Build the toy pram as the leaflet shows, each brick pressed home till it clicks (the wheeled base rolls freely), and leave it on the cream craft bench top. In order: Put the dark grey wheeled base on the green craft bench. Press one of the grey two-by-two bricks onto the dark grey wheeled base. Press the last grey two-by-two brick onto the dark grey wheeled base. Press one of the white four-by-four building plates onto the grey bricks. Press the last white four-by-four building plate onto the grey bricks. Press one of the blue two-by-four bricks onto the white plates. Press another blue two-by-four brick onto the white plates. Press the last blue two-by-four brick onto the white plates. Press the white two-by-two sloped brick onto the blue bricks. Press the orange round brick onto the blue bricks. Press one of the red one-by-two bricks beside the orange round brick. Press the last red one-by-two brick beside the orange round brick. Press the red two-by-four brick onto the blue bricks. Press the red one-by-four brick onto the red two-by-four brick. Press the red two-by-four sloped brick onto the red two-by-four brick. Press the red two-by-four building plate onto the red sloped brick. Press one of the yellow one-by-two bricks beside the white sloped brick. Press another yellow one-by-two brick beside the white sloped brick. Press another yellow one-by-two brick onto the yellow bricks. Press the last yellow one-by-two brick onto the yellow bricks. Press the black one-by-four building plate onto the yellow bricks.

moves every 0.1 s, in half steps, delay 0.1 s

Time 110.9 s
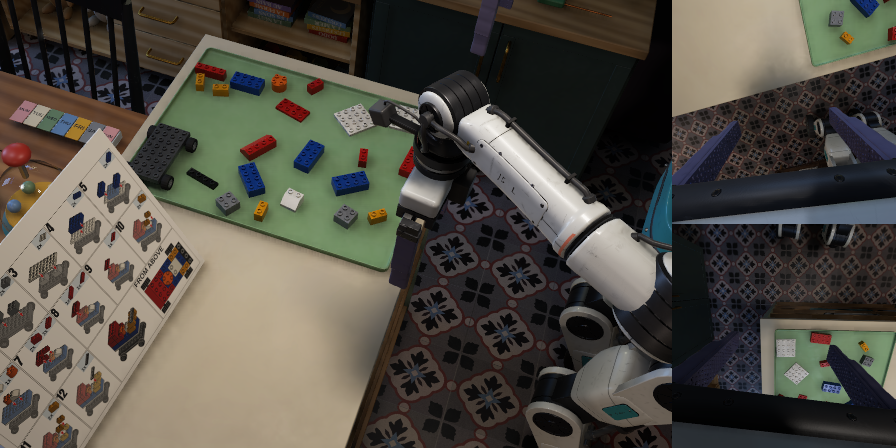C554 R579709509501600499457500410128e646662537 L541714396504600494544503590128e588654337

hold
B500500502
B500500509
B500500518
B500500528
R499500498 L501500497 B500500536
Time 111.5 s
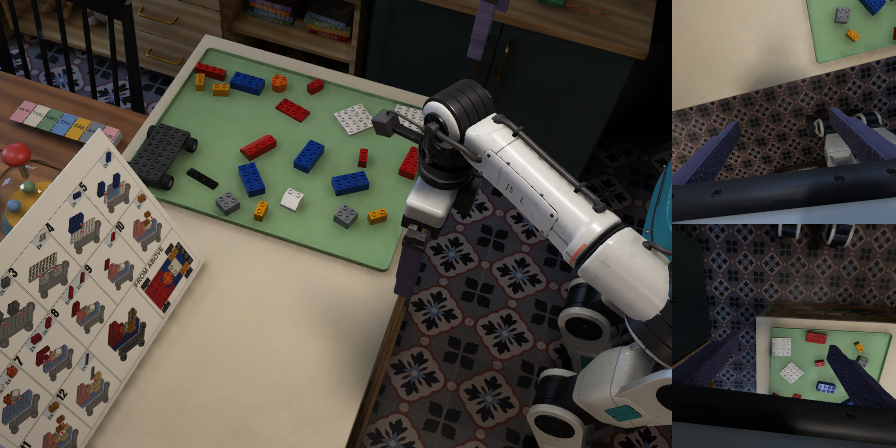C554 R576709505501600499460500408128e643662536 L542714391504600494541503591128e590654335

B500500544
R499500498 B500500551
B500500558
L501500497 B500500564
B500500570
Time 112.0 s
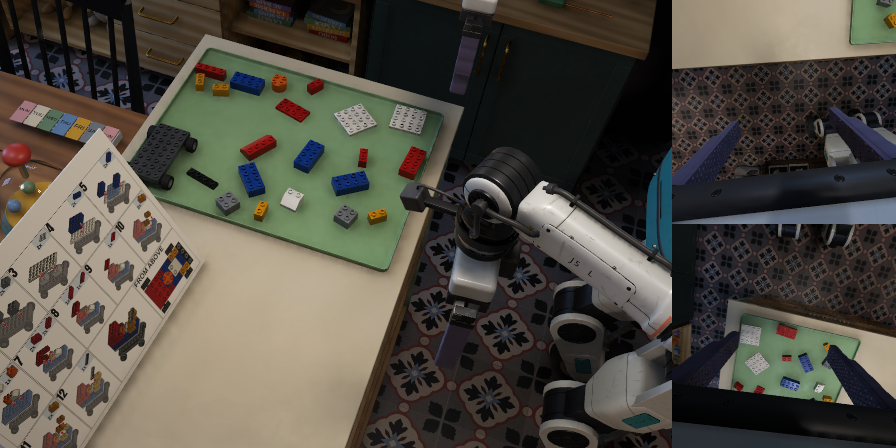C554 R563709484501600500479500402128e624662528 L551714365505600495523503597128e608654321

R501500497 B500500574
B500500577
B500500579
B500500581
B500500581
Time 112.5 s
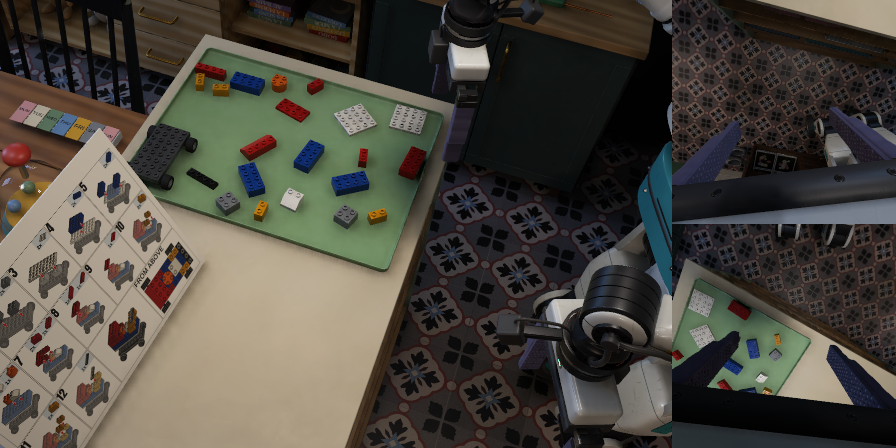C554 R551709448502600500508500400128e598662508 L575714331506600497494503600128e641654305

B500500580
B500500578
B500500575
B500500571
B500500566
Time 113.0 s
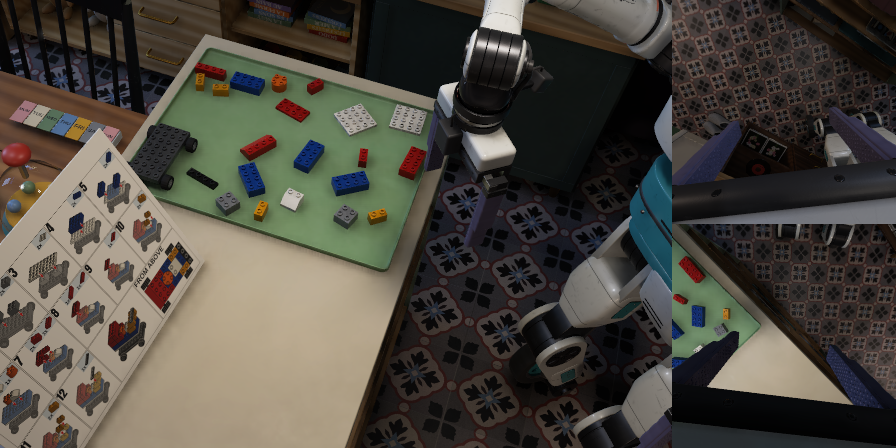C554 R551709409501600501537500407128e577661480 L608714305507600499465503593128e679654299

B500500560
B500500554
R498500501 L498500501 B500500547
B500500539
R499500503 B500500530
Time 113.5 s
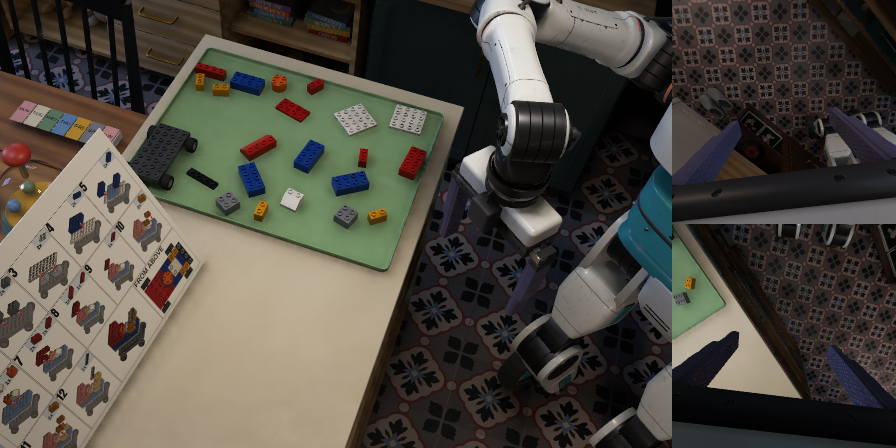C554 R557709383501600501555500417128e568661456 L635714292507600501446503584128e708654302

R499500503 L498500501 B500500522
B500500513
R498500501 L498500501 B501500504
B507500499
B518500497
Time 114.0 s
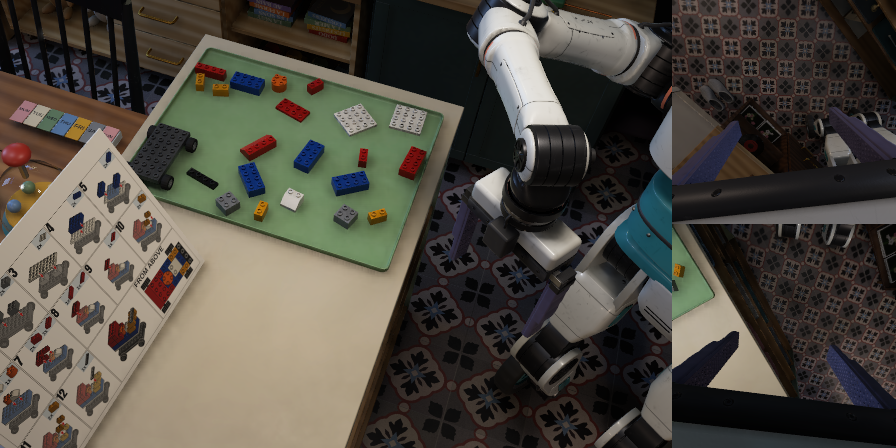C554 R560709376501600501560500420128e566662448 L642714290507600501441503581128e716654305

B530500496
B540500495
B548500493
B555499492
B561499492
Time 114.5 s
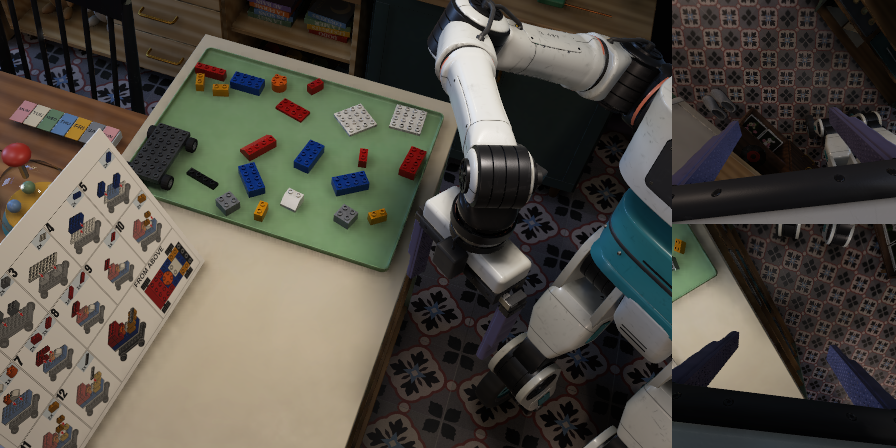C554 R542709367501600501558500419128e552662441 L623714279507600501443503582128e700654294

B564500491
B565500491
B565499491
B562499491
B558500492
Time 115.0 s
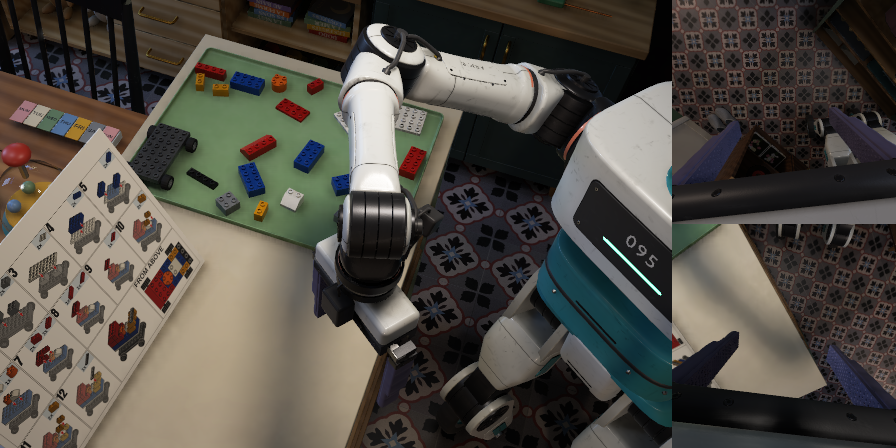C554 R514709353501600501556500417128e524662425 L592714263507600501445503584128e666654274

B551500493
R503498501 B543500494
B533500495
B523500496
B512500498
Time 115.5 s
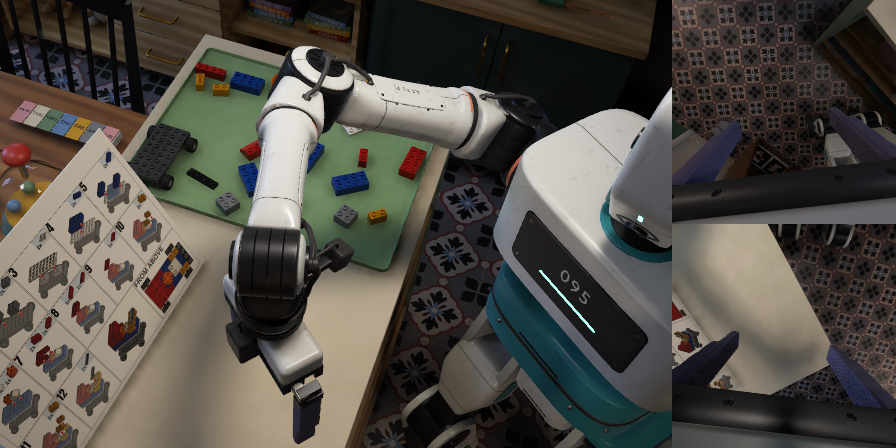C554 R489710342502600501553500415128e502662414 L564715250507600500448503585128e641654259

hold
hold
hold
hold
hold
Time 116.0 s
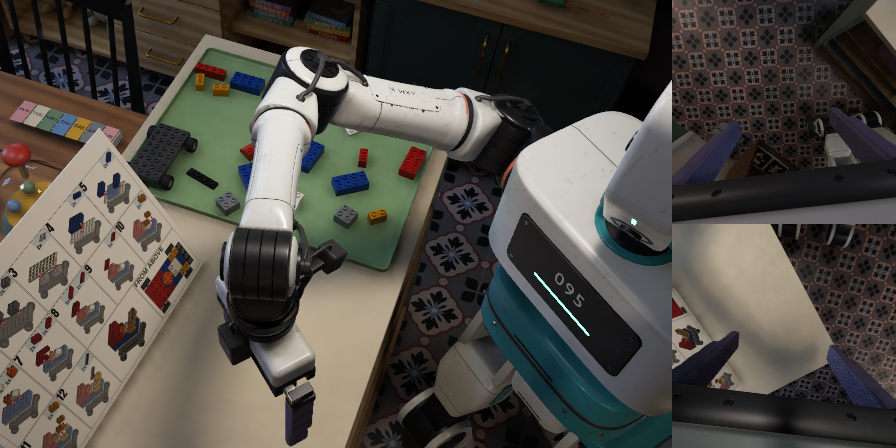C554 R488709342501600501553500415128e500662413 L563714249507600500448503585128e638654257

hold
L503498498
L506498494500498500500
L512498488499496503500
L517498485499496503500e522502501
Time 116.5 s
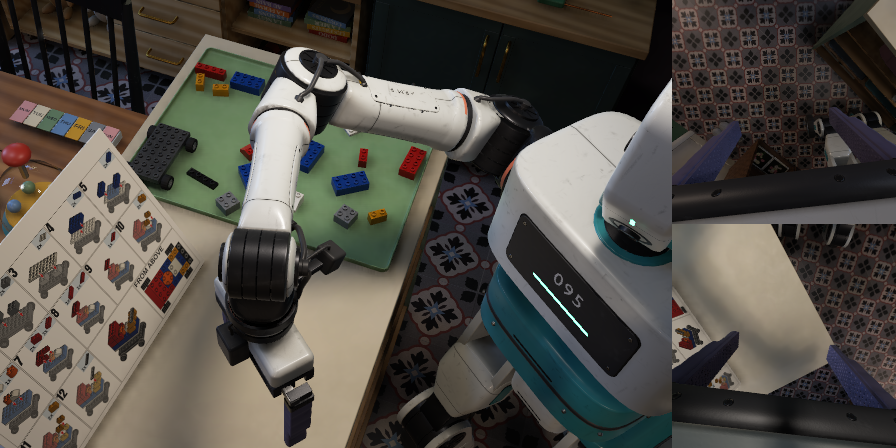C554 R488709342501600501553500415128e500662413 L563714248507600500447503585128e638654257

L520498483499496503500e524500504
L524498481500494504500e528502504
L529498478500494504500e534506503
L533500478500492504500e537510503
L536502478501492506500e540514504
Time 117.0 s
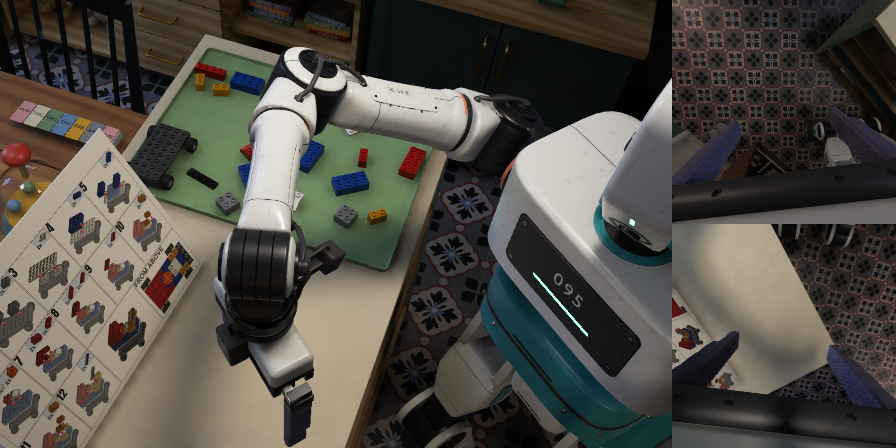C554 R488709342501600501553500415128e500661413 L570713243502600501443501582128e646655258

L536504478504492507500e544518504
L537508480504494507500e543522502
L536514483504494507500e543528502
L532518488505494509500e543532502
L527522491506496510500e540536501
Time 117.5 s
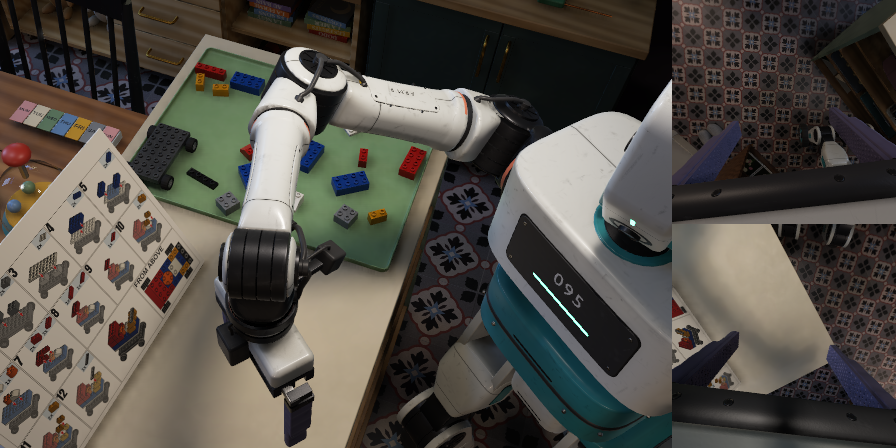C554 R488709342501600501553500415128e500662413 L580716238494600504437493578128e658662258

L523528496509498511500e535542500
L515532502512500512500e532548499
L506534510512504512500e527550498
L496536516510506513500e519552496
L486536523511506514500
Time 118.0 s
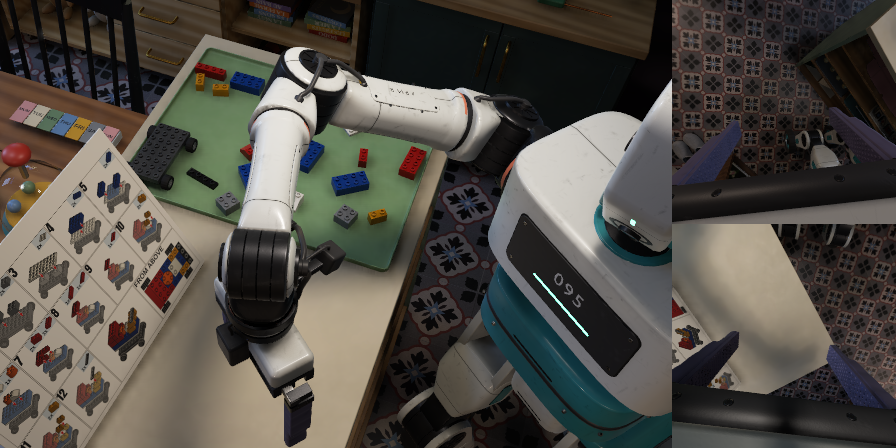C554 R488709342501600501553500415128e500661413 L584724238483598514440478577128e668674258

L474532530514506515500e501558490
L460526538516508516500e489556486
L450520544519508516500e482556485
L441514549519508516500e476556484
L435508555516510516500e465552481
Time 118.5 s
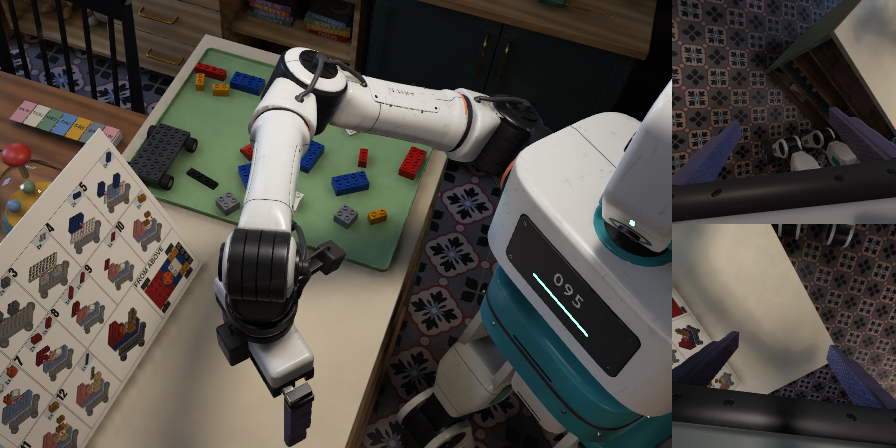C554 R488709342501600501553500415128e500662413 L576731247471592528448461576128e667690255

L432500562513514513500e458540481
L431494567512518512500e451528480
L431490572511520510500e447520481
L433486575508520509500e440514482
L439482576503522510500e437506484
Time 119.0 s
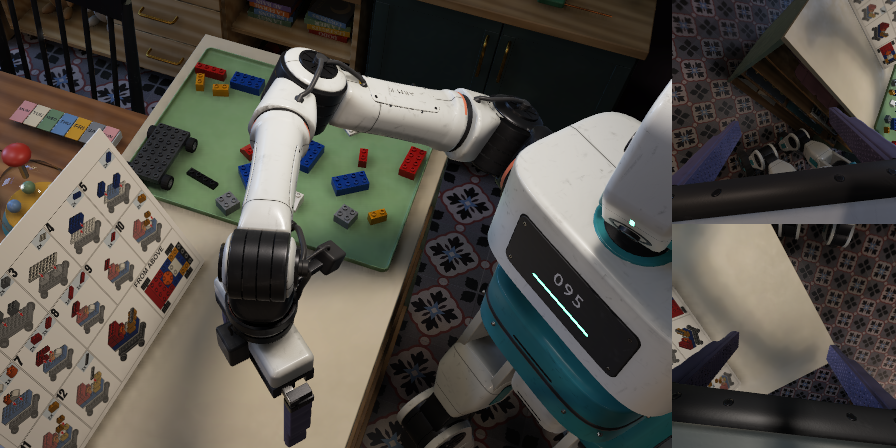C554 R488709342501600501553500415128e500662413 L556730266466583545467445577128e654701250

L444480578501524509500e438494486
L450478576499524505500e439486488
L457478572495522503500e438480490
L462480569492520502500e440476494
L469482565492520502500e444468496
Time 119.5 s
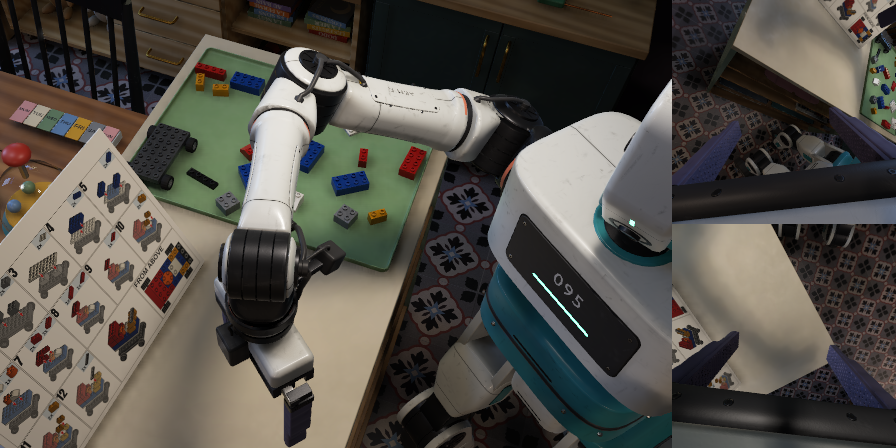C554 R488709342501600501553500415128e500661413 L543725285472582550485445582128e637699247

L478484560489520502500e448462499
Re500498500 L482486552487518498500e453458503
L486490546487516498500e456456505
L489492539486514499500e465454507
L492492533486512499500e470454509
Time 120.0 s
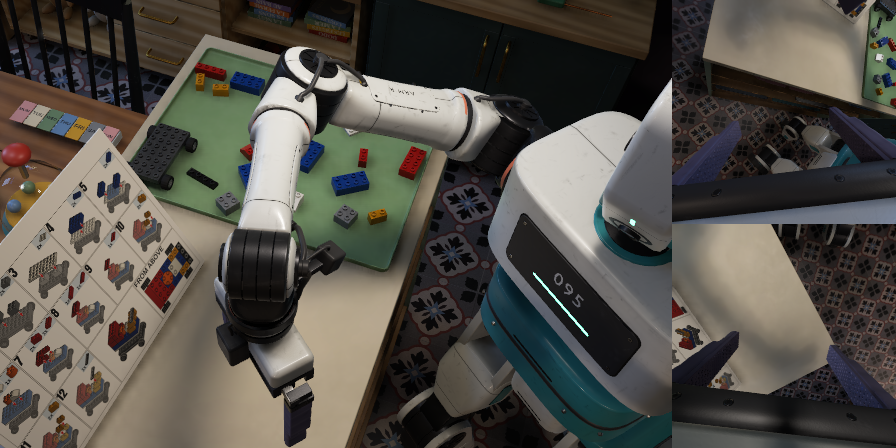C554 R488710342501600501553500415128e500661413 L537721302482588544501455589128e622688247

L495494526485510498500e471456510
L496498521485508498500e474462511
L496498516487506498500e481464511
L498498513489504497500e486466511
L501498509490504499500e487472510
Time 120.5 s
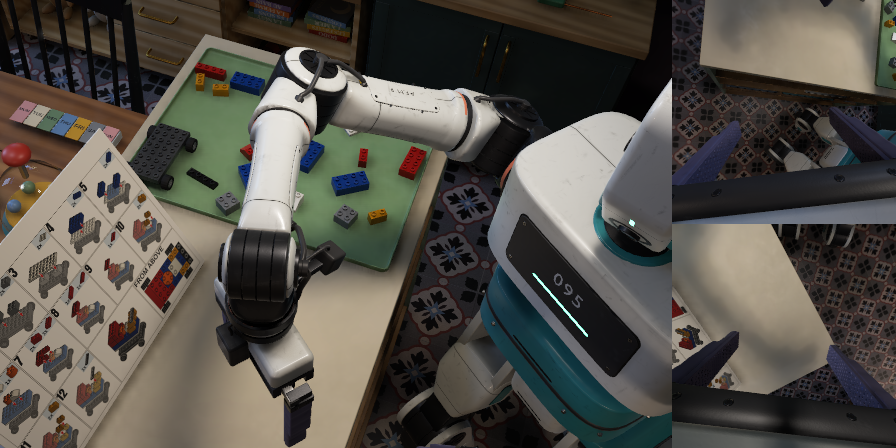C554 R488710342501600501553500415128e500661413 L536720308487593533508468594128e614677250

L500500507490504499500e491476508
L499500503493502500500
L499500503495502499500e499482505
hold
hold
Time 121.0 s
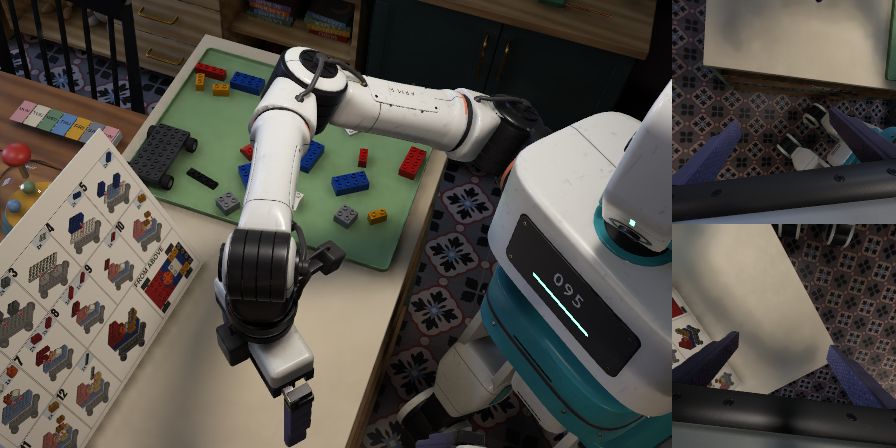C554 R488709342501600501553500415128e500661413 L536720310488596526510475596128e612670252

hold
R498506520500510500460 L489510521500506504474
R492514542500520500460 L477522547503514510500
R489522563500528500460 L466532572505520513500
R486524574500534500460 L460540585507522515500
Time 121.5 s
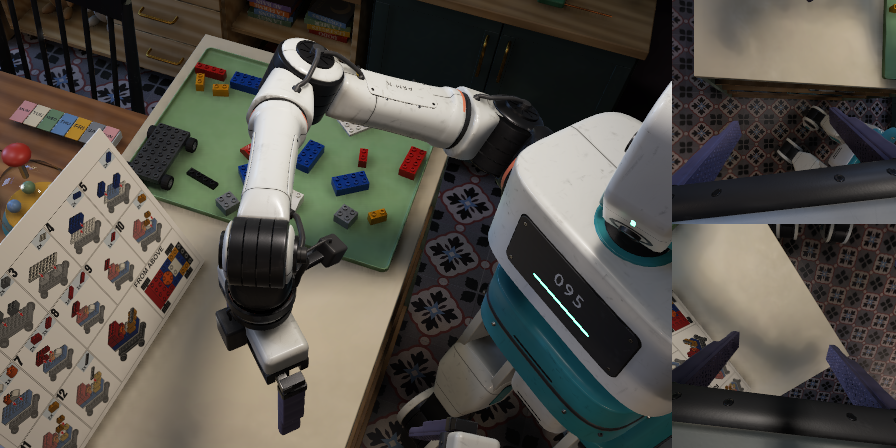C554 R487711346501600501547500412127e499662418 L533723314487595528516474595128e609671253

R486524578500536500475 L457546588508524516500e446518516
R486524578501538497500 L457546588507524519500
R484526579501538497500 L459546587508524521500
R481528581502538499500 L461544586508524521500
R481528581500536500500 L461544586506522522500
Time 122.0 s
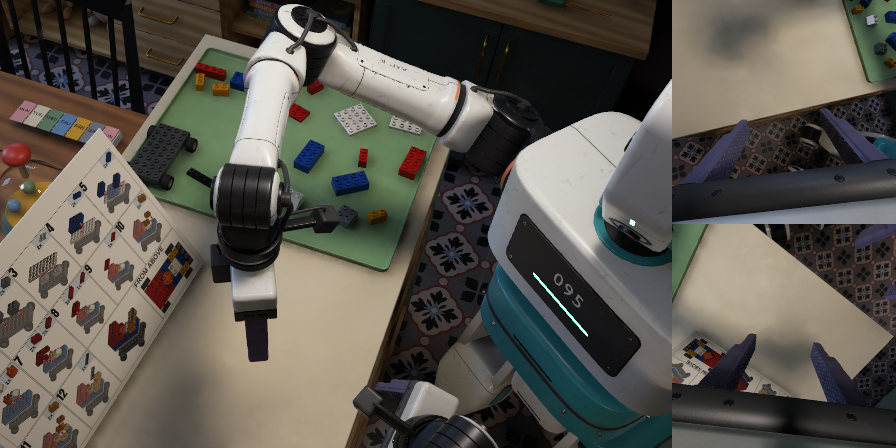C554 R484719370502600500510499401080e497667439 L521736340479590539543473586102e594677258

R483528580500536500500e515518572 L458544590506522522500e442532532
R483528580502538499500e518516569 L457546591506522522500e444532538
R480526580502538499500 L456546589504522523500e442538544
R480528580502538499500 L457548591505520525500e446542546
R480528580502536499500 L457548591505520525500e450546549
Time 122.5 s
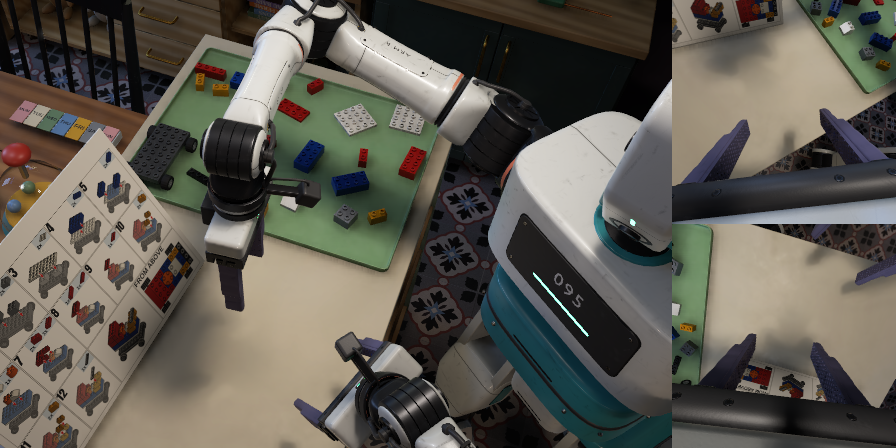C554 R480726393502600499475499403080e501673460 L510749365471583548565480573102e578687268

R477526579500536500500e516514530 L456548589505520525500e451546555
R476526577501538502500e529528553 L455548588504520526500
R474528576501538502500 L455546588504518526500
R471528576500536500500 L457542584503516524500
R467526573500536500500 L464534568502514522500
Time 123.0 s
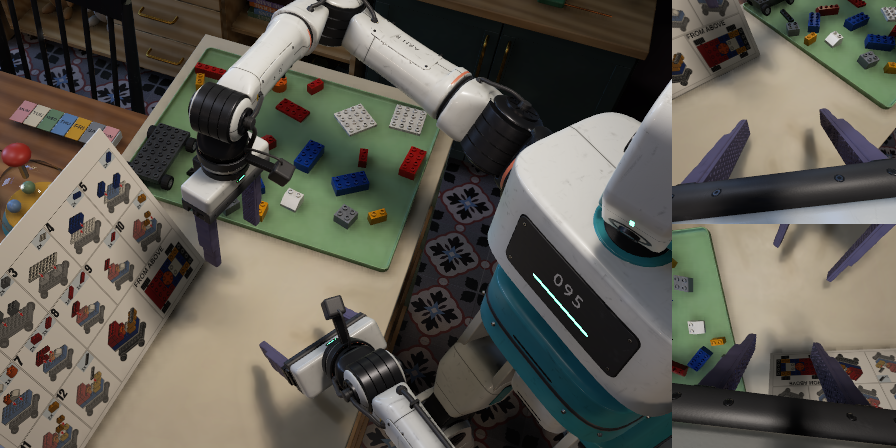C554 R475733412501600499445500416080e509681475 L500760387465574557580492560102e565700284

R467526573502538499500 L473528549501510518500
R465526574502538499500 L485516525e491510524
R464526573501538502500
R463526571501538502500
R463528571501536502500 L499500498500500500500
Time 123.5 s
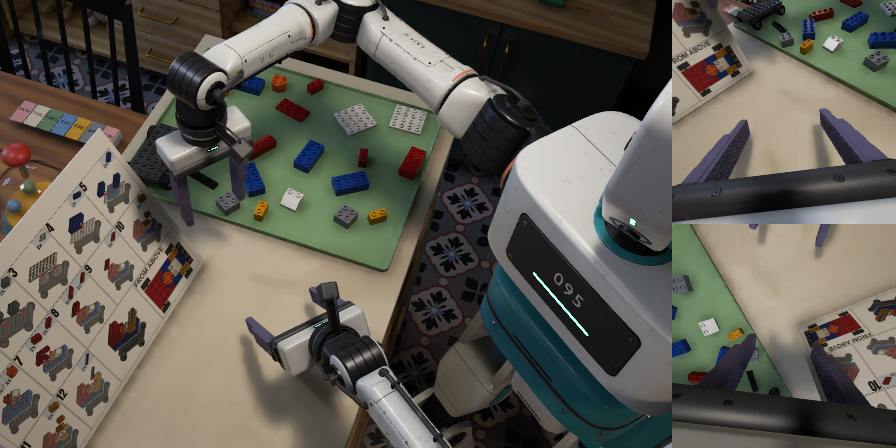C554 R467740432501600498419500441080e516687484 L495766399461569561585502553102e561706293

R462530569500536500500
R460528570500538500500
R459528569501538502500
R456528566501536502500
R454526567503536501500
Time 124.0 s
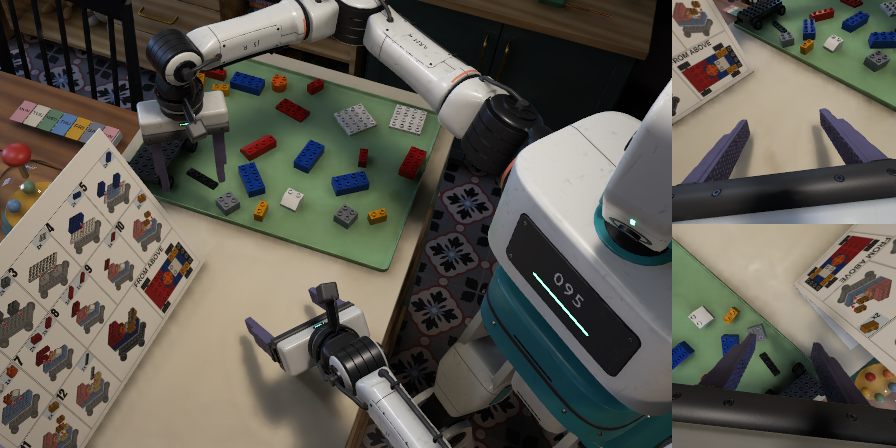C554 R457748451501600498404500473080e519690487 L494766399461569561585502553102e561706293

R455526569503538501500
R456526571501538502500
R455526569501536502500
R456524566501536502500
R455522564501536502500e473492470
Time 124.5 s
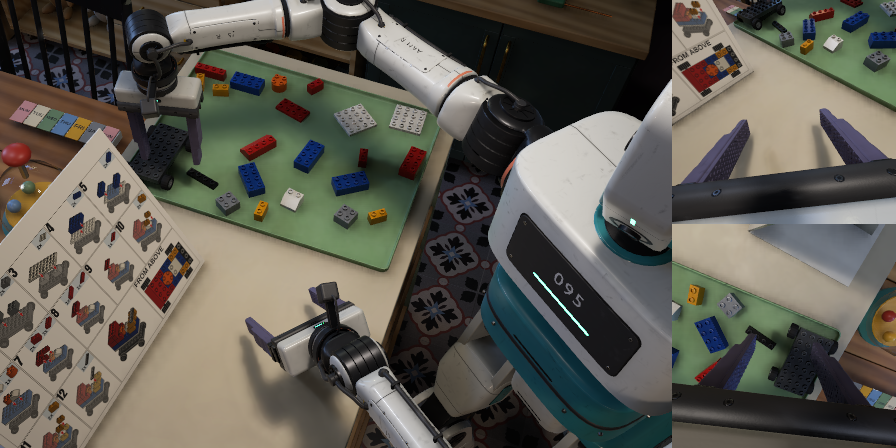C554 R444756471501600498401501512080e516690484 L494766399461569561585502553102e561706293

R463520555501530502500e473492470
R471514541501522502500
R484510524501512502500
R492502507
hold
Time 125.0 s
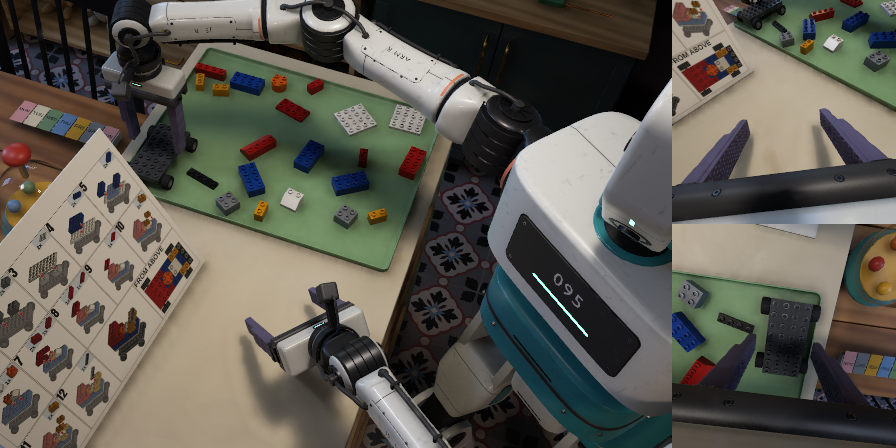C554 R437760482500600498405501532080e509689477 L494766399461569561585502553102e561706293

hold
R500524500
R501548502
R501550502
R500538500
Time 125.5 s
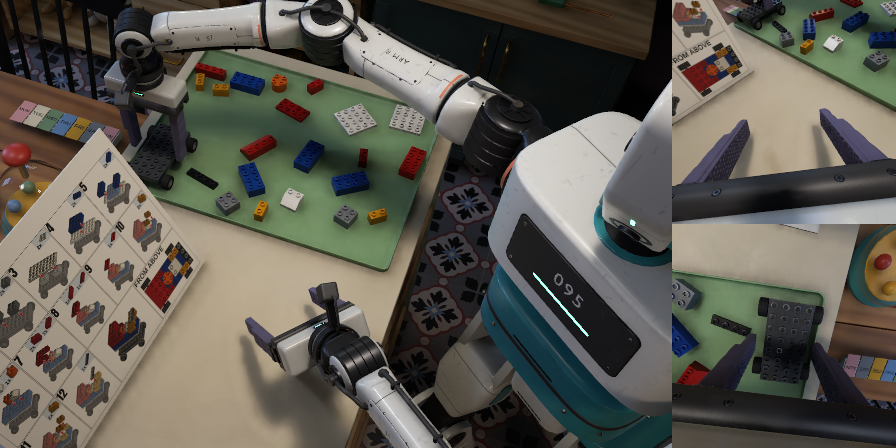C554 R437767482500600499405500532080e509691477 L494766399461569561585502553102e561706293

R500522500
hold
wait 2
R500500500500500500460
R500500500500500500460
R500500500500500500460
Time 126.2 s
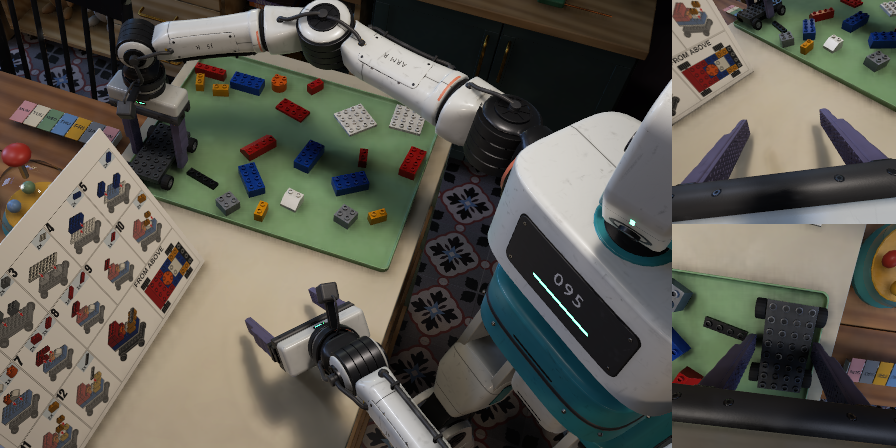C554 R437771482499600499405500532080e508693476 L494766399461569561585502553102e561706293

R500500500500500500460
R500500500500500500490
R500500500500500500490
R500486500500500500490
R500462500
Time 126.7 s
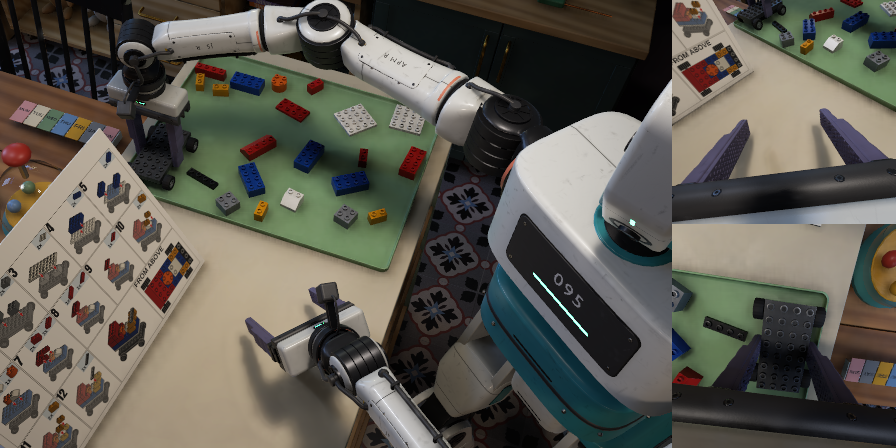C554 R437771482499600499405500532063e508693476 L494766399461569561585502553102e561706293

R514446489500494500500
R541444471502486499500
R563460458502478499500
R580482450499472498500
R587498443498470497500
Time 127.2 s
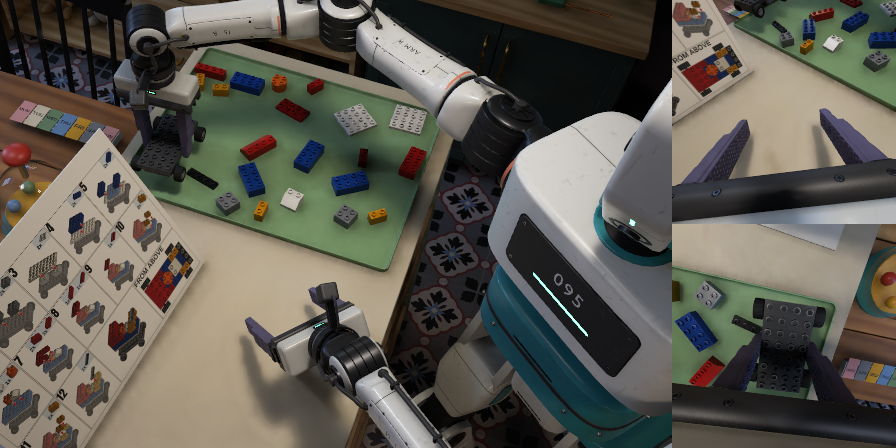C554 R445759477499600500403499523063e517691485 L494766399461569561585501553102e561706293

R589504438498468497500
R581506428498468497500
R574508421499468498500
R567510413499468498500
R560510410498466497500
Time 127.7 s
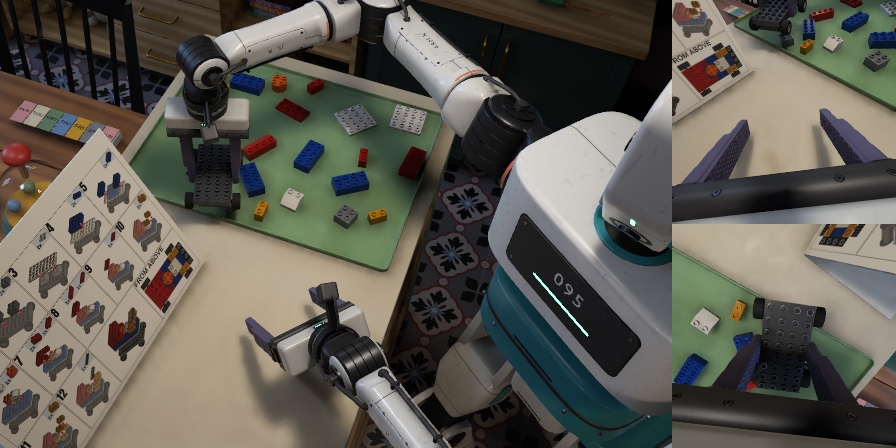C554 R464759462499600500400499496063e530695495 L494766399461569561585501553102e561706293

R552510408498466497500
R546510405498468497500
R542508403499468498500
R539508405499468498500
R533506415499472498500e456482466 Le498500501
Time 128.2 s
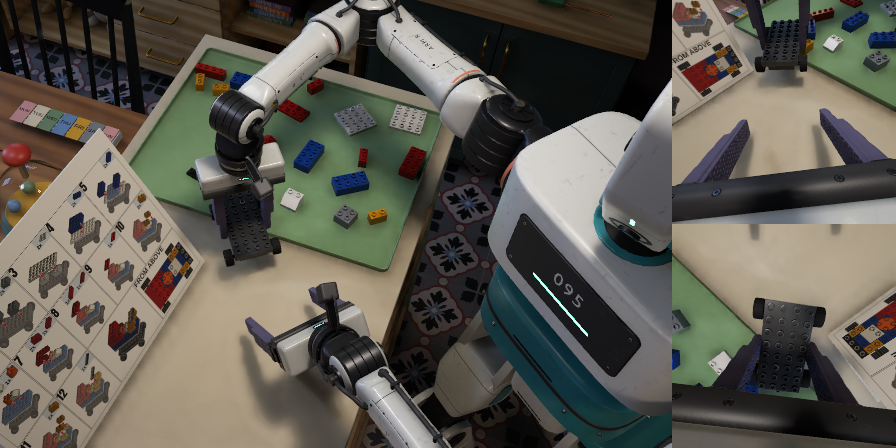C554 R479762435500600499407500463063e524693491 L494766399461569561585502553102e561706293

R523504430497478499500e464478468
R513500455498486501500e475486478
R508502481
hold
hold
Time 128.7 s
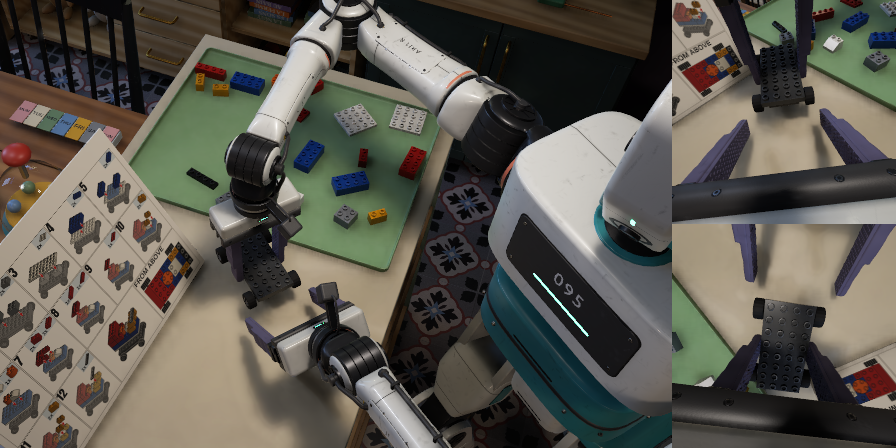C554 R484763420500600499415500447063e516690484 L494766399461569561585502553102e561706293

hold
R496518498 L492510510
R496536498 L485520521
R496542498 L479528531
R497536499 L478532534
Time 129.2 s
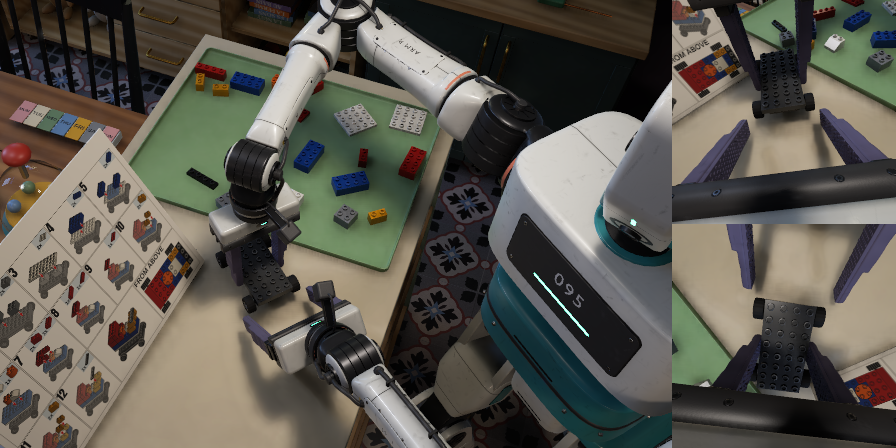C554 R484767420501600499415500448063e515690483 L493768401461569561585502553102e560708296

R500520500 L481528530
L485522521
L490512511
hold
L500500500
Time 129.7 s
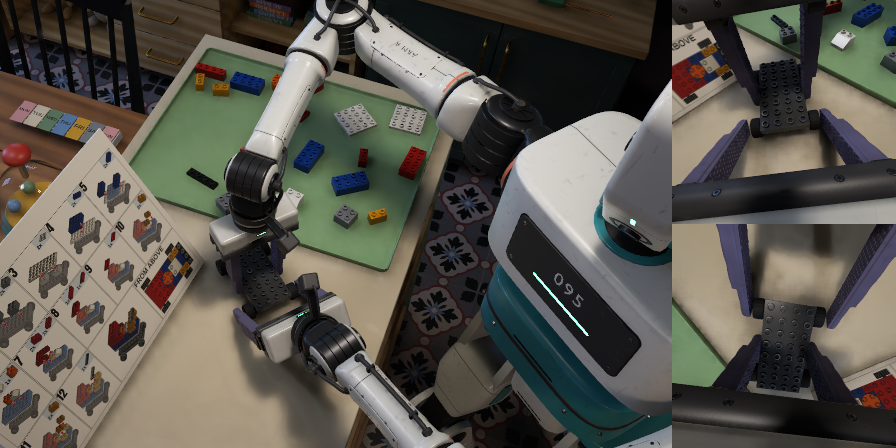C554 R484772419501600499415500448063e514691483 L489775408461569561585501553102e558714305

hold
R500502500500500500514 L500500500500500500460
R500502500500500500509 L500500500500500500460
L500500500500500500460
hold
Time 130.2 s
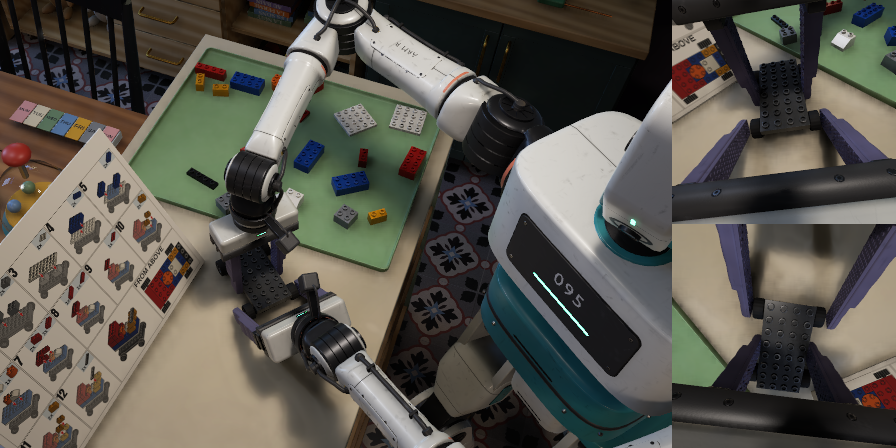C554 R484772419501600499415500448064e514691483 L488775408461569561585502553102e558714305

L500498500500500500460
L499498498500500500490
R500496500 L500500500500500500490
R501474502 L500500500500500500490
R506450506499498498500
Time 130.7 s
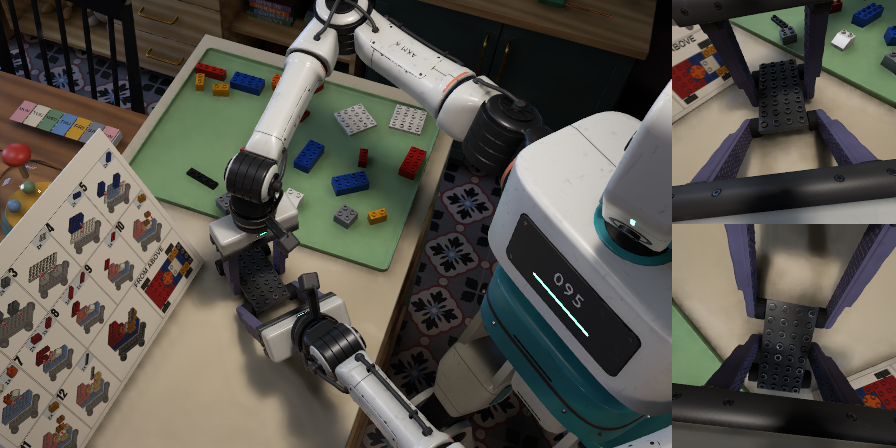C554 R484772419501600499415500448072e514691483 L488775408461569561585502553090e558714305

R527446526498492497500
R553460550496484493500 L500500500
R569478564493480492500
R575492567492478491500
R578500568492476491500e601544549
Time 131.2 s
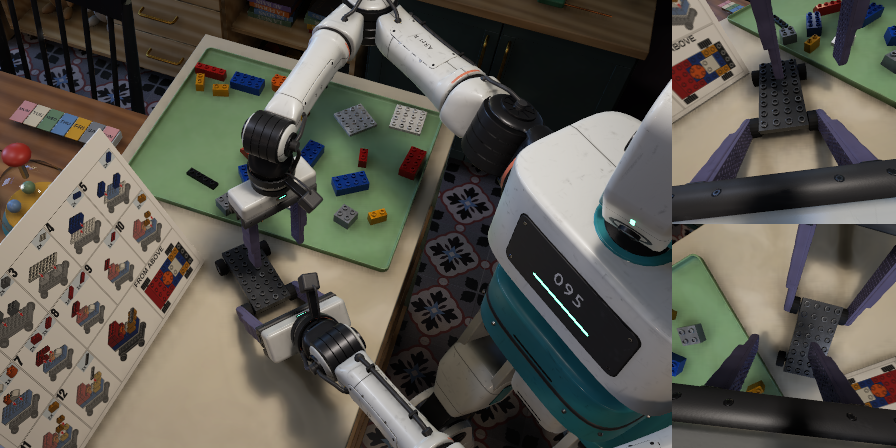C554 R491761427504600496419501441072e528694493 L488775408461569561585502553090e558714305

R579504569492476491500e611550541
R578508572492476491500e616548531
R574508570492478491500
R563506558493482492500e596508512
R547506544497486495500e572492508
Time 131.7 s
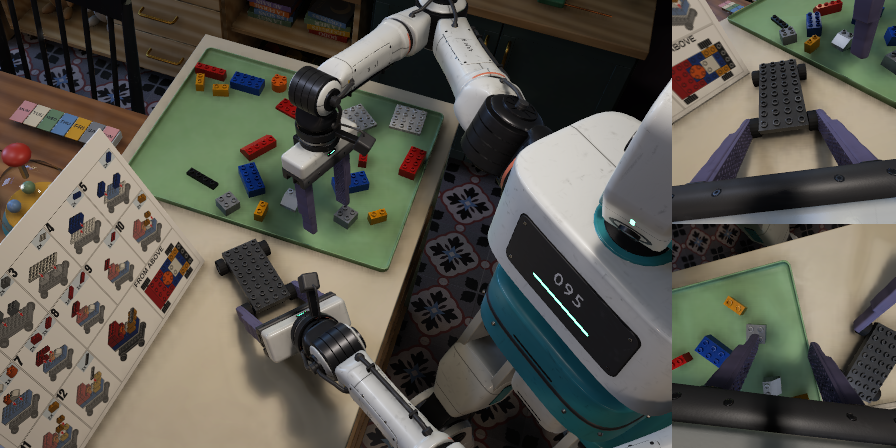C554 R513762448513598489436500423072e559706503 L488775408461569561585502553090e558714305

R526504524
R508502509501498497500
R499500503
hold
hold
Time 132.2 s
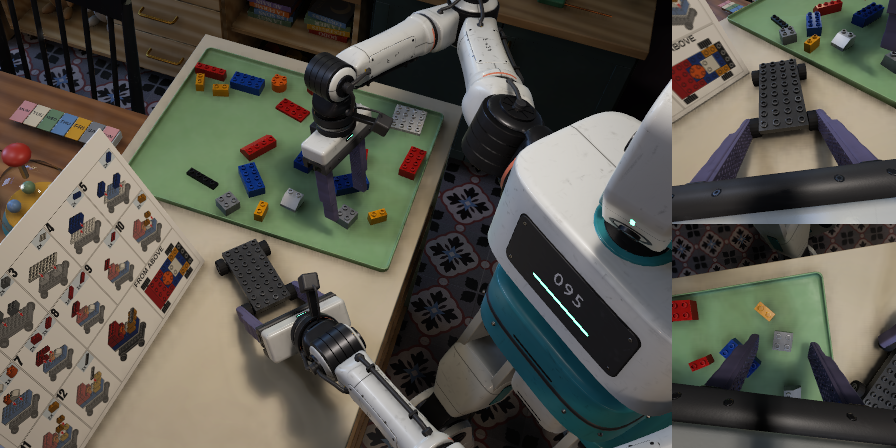C554 R520763454516598488441500419072e569705504 L488775408461569561585502553090e558714305

R500526500500500500476
R499550503
R499552503
R501540502e502502499
R500522500e502506499
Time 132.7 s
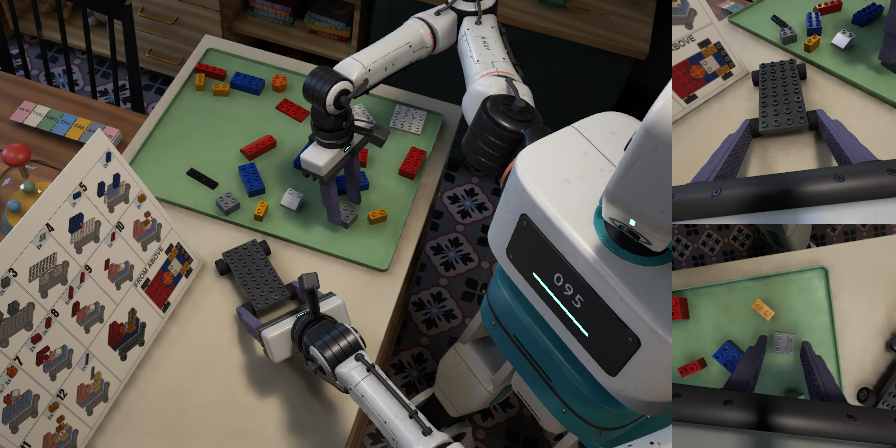C554 R519770454517598488441500419048e569704504 L488775408461569561585502553090e558714305

hold
R500500500
hold
hold
hold
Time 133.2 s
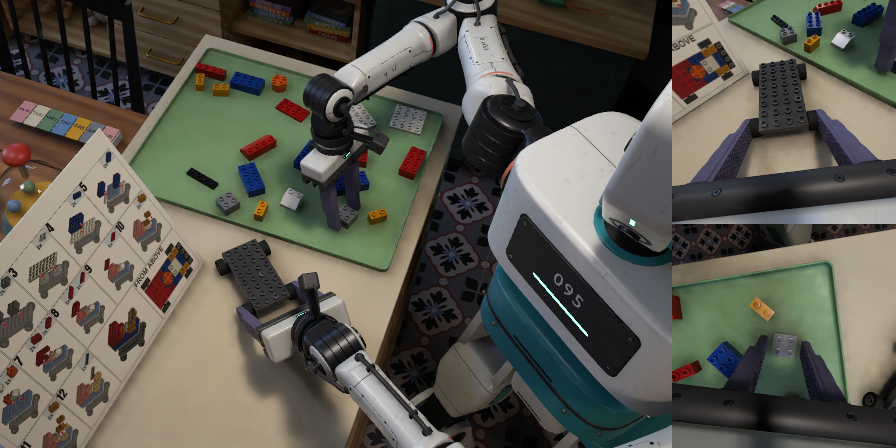C554 R520774454517598488441500419048e569705504 L488775408461569561585502553090e558714305

R500500500500498500460
R500500500500498500460
R500500500500500500460
hold
R500500500500500500460
R500500500500500500490
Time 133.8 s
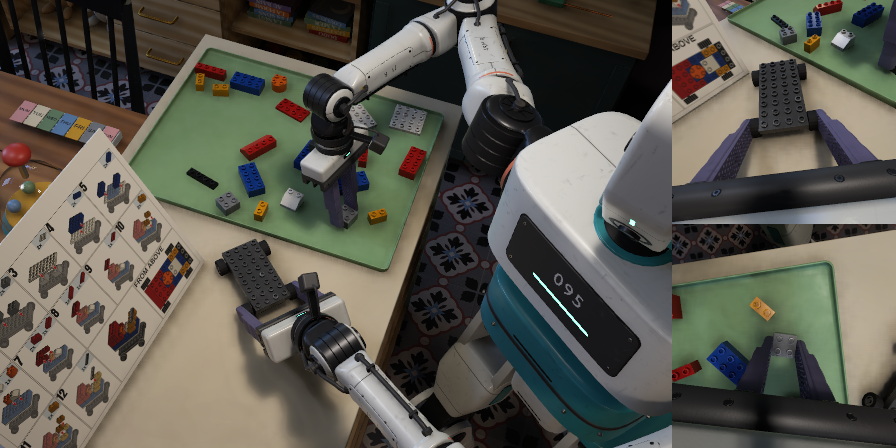C554 R520774454516598488441500419031e569705504 L488775408461569561585502553090e558714305

R500484500500500500490
R502458499500500500490
R489444481500506500500e476504498
R464448452500514500500
R441464428500518500500
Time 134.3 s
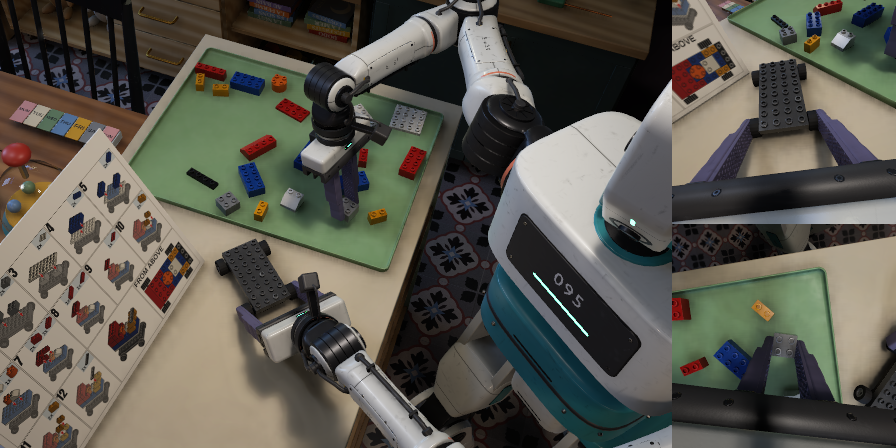C554 R519768454516598488441500419031e568705504 L488775408461569561585502553090e558714305

R429482417500522500500
R427494413500524500500
R430500414498524501500
R430504414497524502500
R428504415497524502500
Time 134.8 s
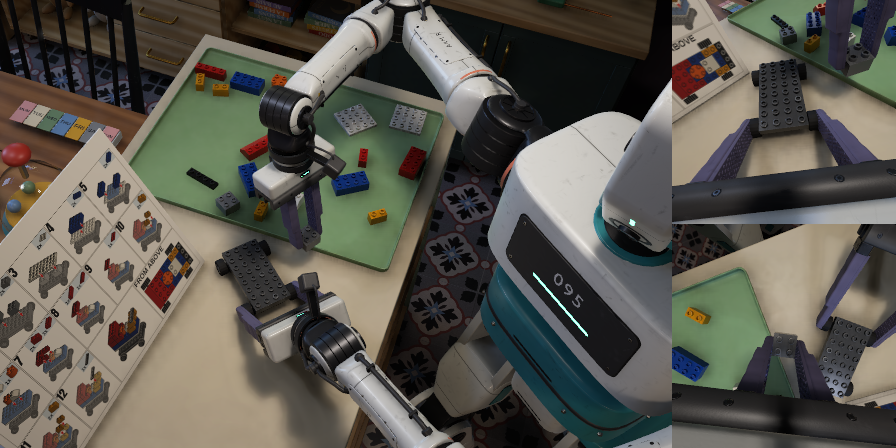C554 R501761431514598486425501434031e536697498 L488775408461569561585502553090e558714305

R436504424498522501500
R450506439499518503500
R469504460499512503500
R485502483
hold
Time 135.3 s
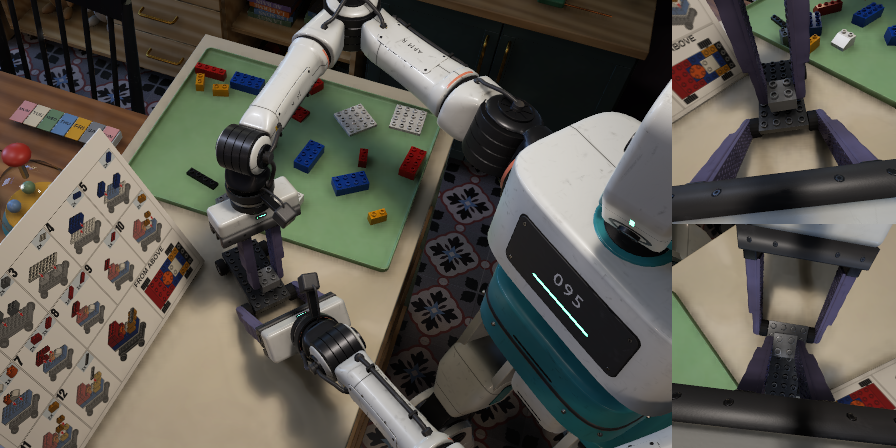C554 R487762413510598483415500448031e517692485 L488775408461569561585502553090e558714305

hold
hold
hold
hold
R501500502
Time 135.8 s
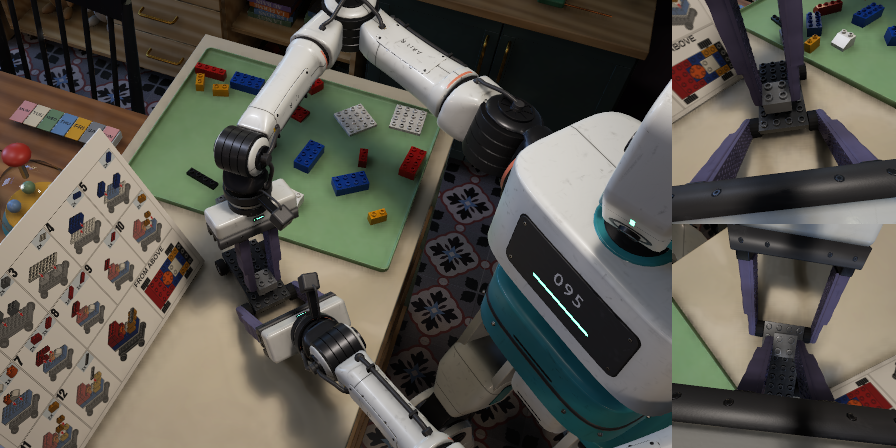C554 R487762413510598483414499448031e517692485 L488775408461569561585502553090e558714305

hold
hold
hold
R501508502
R500516504
R500516504
